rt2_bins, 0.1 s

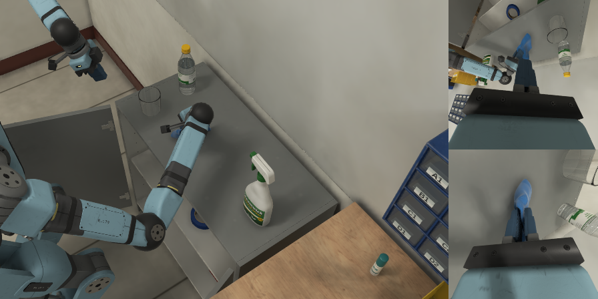R 654 -75 891, 0 50 -87, 0 87 50, 9. L 450 86 1113, 31 -26 -91, 64 77 0, 0. Camera 109 -990 2178, 37 48 -80, 82 -57 4

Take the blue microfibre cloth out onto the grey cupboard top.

0 125 121 122 128 128 128 241 128 128 128 128 128 128 255
